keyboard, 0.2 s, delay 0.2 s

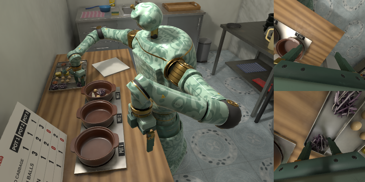R -413 771 1129, 0 100 0, -79 0 61, 54. L 11 541 455, 0 100 0, 45 0 -89, 110. Base. Camera 794, -1 60 80, 100 1 0

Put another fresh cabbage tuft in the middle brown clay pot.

R> f1 x4
